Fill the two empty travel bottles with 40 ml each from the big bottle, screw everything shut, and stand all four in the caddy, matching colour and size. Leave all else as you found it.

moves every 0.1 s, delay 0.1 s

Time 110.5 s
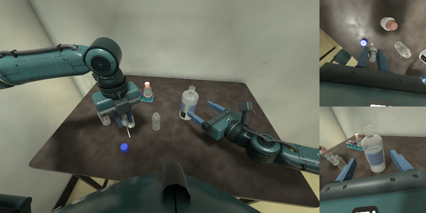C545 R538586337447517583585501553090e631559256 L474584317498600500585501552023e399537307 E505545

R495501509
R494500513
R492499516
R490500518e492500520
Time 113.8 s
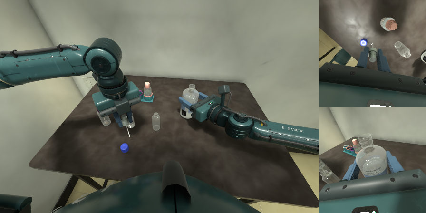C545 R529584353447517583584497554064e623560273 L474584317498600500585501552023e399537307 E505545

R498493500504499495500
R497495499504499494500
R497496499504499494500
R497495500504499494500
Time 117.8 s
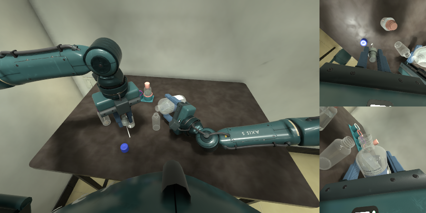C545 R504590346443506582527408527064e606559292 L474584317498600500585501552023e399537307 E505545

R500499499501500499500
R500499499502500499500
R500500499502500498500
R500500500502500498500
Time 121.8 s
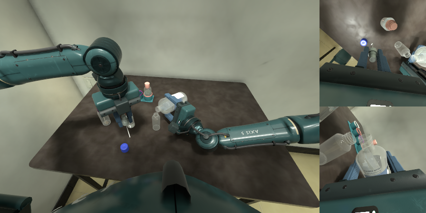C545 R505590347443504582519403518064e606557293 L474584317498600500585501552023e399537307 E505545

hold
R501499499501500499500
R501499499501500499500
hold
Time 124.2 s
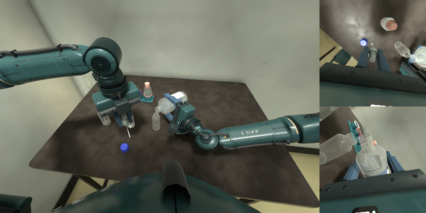C545 R505590346443504582516403516064e605557293 L474584317498600500585501552023e399537307 E505545

R501499501501500499500
hold
R500499500501500499500
hold
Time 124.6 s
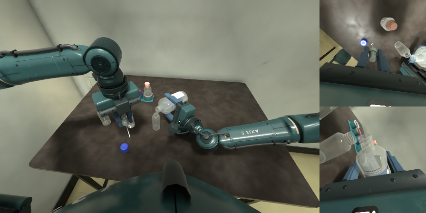C545 R505589347443504582516402515064e605556293 L474584317498600500585501552023e399537307 E505545

hold
R500499500
hold
hold
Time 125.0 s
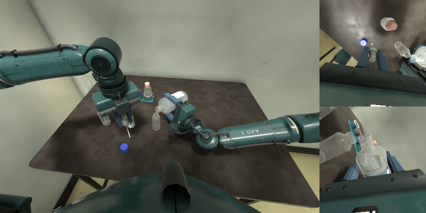C545 R505589347443504582515402515064e605556293 L474584317498600500585501552023e399537307 E505545

hold
hold
hold
hold
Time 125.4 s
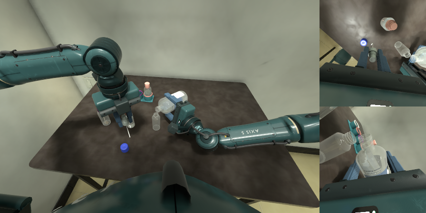C545 R505589347443504582515402515064e605556293 L474584317498600500585501552023e399537307 E505545

hold
R500499500501500499500
hold
R500499500501500499500
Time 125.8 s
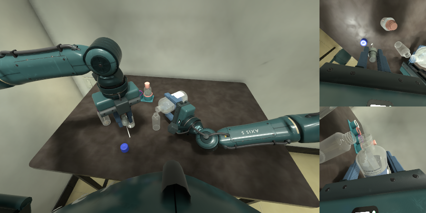C545 R505589347443504582515402515064e605556293 L474584317498600500585501552023e399537307 E505545

R499499500501500499500
hold
R500499500501500500500
hold
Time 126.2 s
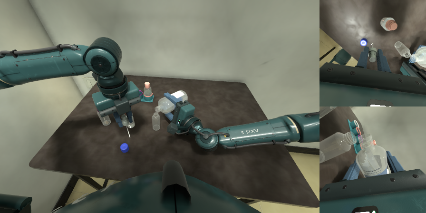C545 R505589347443503582514402514064e605556293 L474584317498600500585501552023e399537307 E505545

hold
hold
hold
hold
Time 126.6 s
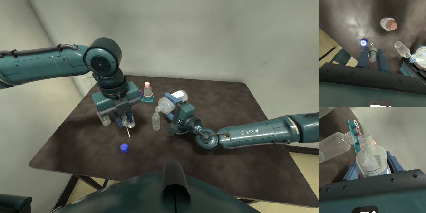C545 R505589347443503582514402513064e605556293 L474584317498600500585501552023e399537307 E505545

hold
hold
hold
hold
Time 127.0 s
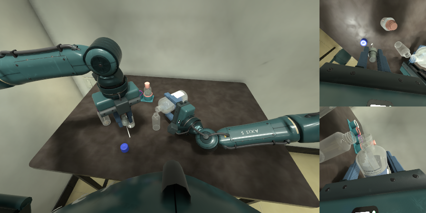C545 R505589347443503582514402513064e605556293 L474584317498600500585501552023e399537307 E505545

R500499500501500499500
hold
R500499499501500499500
hold
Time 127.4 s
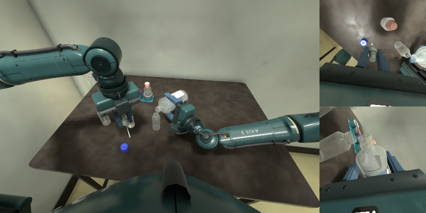C545 R505589347443503582514402513064e605556293 L474584317498600500585501552023e399537307 E505545

hold
hold
hold
hold
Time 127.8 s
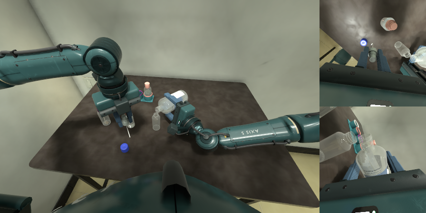C545 R505589347443503582513402513064e605556293 L474584317498600500585501552023e399537307 E505545

hold
hold
hold
R500499500
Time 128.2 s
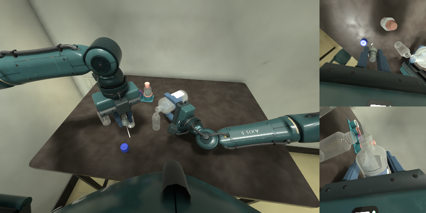C545 R505589347443503582513402513064e605556293 L474584317498600500585501552023e399537307 E505545

R500499500501500499500
R500498500
hold
hold
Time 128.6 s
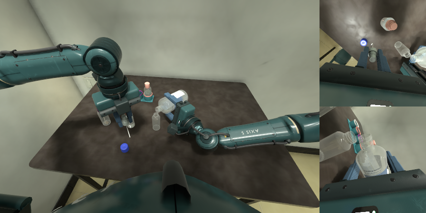C545 R505589347443503582513402512064e605556293 L474584317498600500585501552023e399537307 E505545

hold
hold
hold
hold
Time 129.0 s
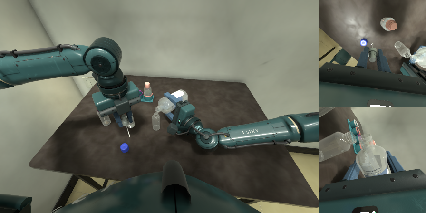C545 R505589347443503582513402512064e605556293 L474584317498600500585501552023e399537307 E505545

hold
hold
hold
hold
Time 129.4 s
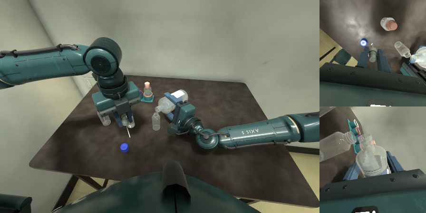C545 R505589347443503582513402512064e605556293 L474584317498600500585501552023e399537307 E505545

hold
hold
hold
hold
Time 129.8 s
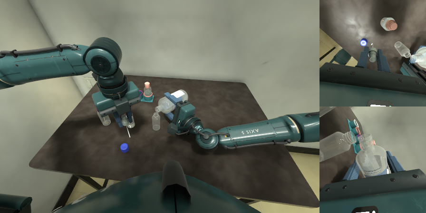C545 R505589347443503582513402512064e605556293 L474584317498600500585501552023e399537307 E505545

hold
hold
hold
hold
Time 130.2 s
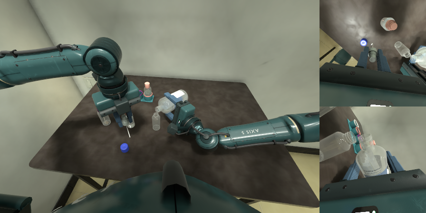C545 R505589347443503582513402512064e605556293 L474584317498600500585501552023e399537307 E505545

hold
hold
hold
hold
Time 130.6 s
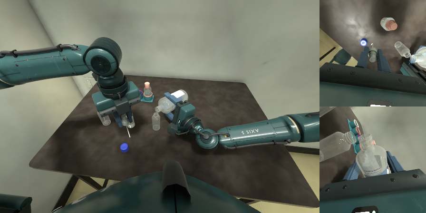C545 R505589347443503582513402512064e605556293 L474584317498600500585501552023e399537307 E505545

hold
hold
R500500499501500499500
R499500499
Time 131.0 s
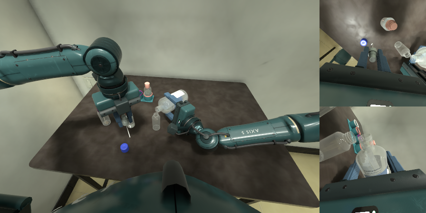C545 R505589347443503582513402512064e605556293 L474584317498600500585501552023e399537307 E505545

R499499499
R499498499
hold
hold
